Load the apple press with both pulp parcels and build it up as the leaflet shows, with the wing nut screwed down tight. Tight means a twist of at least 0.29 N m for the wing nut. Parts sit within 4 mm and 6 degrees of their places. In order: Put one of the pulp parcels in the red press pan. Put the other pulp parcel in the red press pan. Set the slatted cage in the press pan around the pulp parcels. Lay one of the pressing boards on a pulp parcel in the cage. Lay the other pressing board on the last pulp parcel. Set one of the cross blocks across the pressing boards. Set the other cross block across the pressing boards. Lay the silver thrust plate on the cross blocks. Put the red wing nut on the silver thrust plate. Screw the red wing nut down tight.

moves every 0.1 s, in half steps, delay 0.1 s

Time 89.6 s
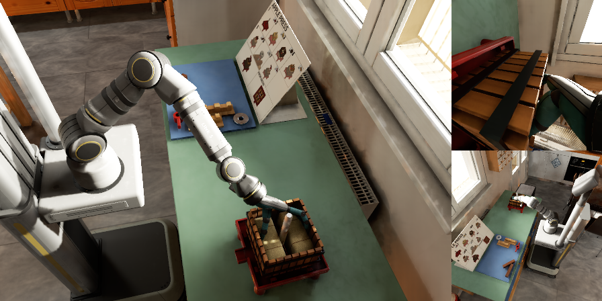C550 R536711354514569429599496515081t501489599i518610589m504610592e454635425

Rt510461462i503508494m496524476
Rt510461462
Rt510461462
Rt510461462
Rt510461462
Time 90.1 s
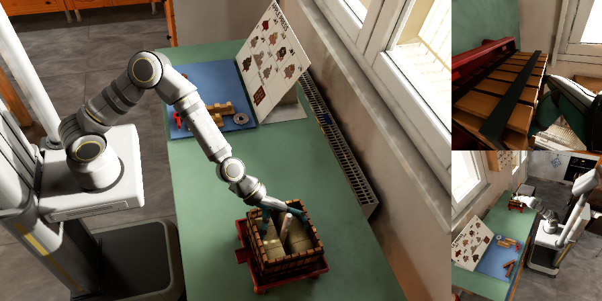C550 R536711354514569429599496516081t501489599i517610590m503610592e454635425

R502500498500498500500t509461465i504505496m497522479
R504498498500496500500i504505497m497522480
R506496496498494502500t512476487i502497502m499505498
R506496496498492502500t511490497i501494503m500500499
R506496496498492502500t509507503i500487506m500496501
R504498496498492502500t507527506i500475511m500487505
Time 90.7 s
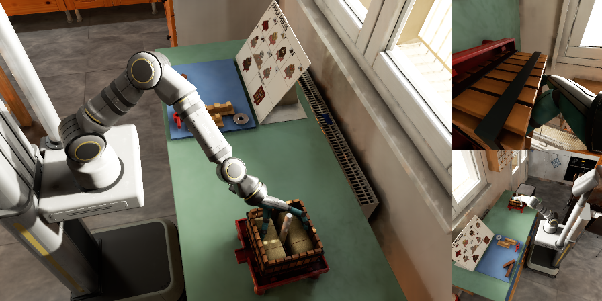C550 R537710354516569429598498520081t507485600i517605593m504603595e454634423

R506498498498492502500t505511504i500489506m500500501
R504500496498492502500t505490496i501503498m500504499
R502500494498494502500t505495499i501499501m500503499
R502500496t505514502i501487505m500493502
R502498500t504521504i501485506m500491503
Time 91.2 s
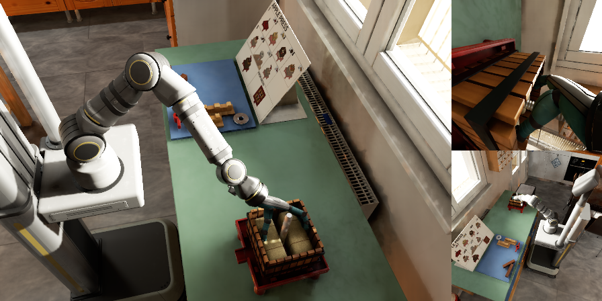C550 R538710354519568429597499525081t510488601i516600597m503600597e454633421

R500498498t505532502i500479506m500489503
R498498498t505518502i500484505m500495502
R496498498t505519500i500481505m500495501
R494496498t505514500i500480505m500497501
R494492498t505512499i500480504
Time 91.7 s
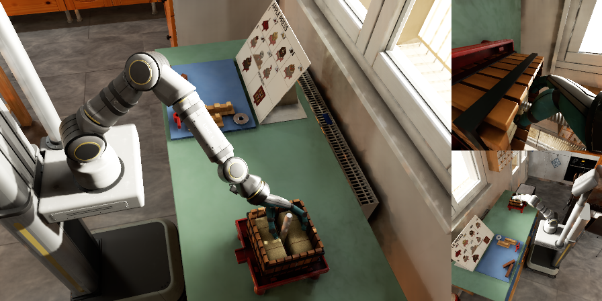C550 R539709355519567429597500525062t509517605i517594600m503588601e453632421

R492484500t504461494i501505500m500508501
R490472501t503456494i500497504m500505503
R489456513m500503502
R492444532t500491497i500496502
R492446536t499503501i500499500
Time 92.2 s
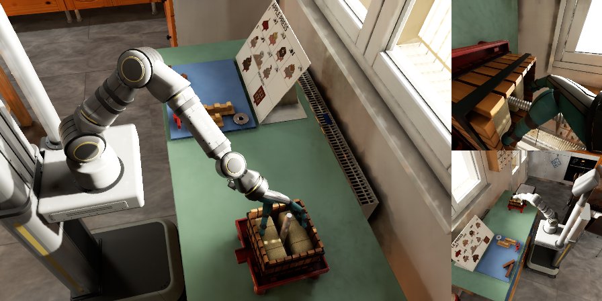C550 R538704356519568429597499525081t513482600i518592603m503592604e451629420

R494464526
R497484510t500504501
hold
hold
hold
hold
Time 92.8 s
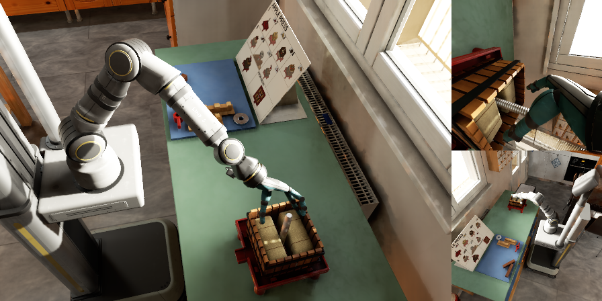C550 R537698360519568429597499525081t513487602i518588605m503592604e445624420

Ri500503499
Rt500501501i500502499m500499501
R500500500t500502501i500501500m500498501
Rt500502501m500498501
hold
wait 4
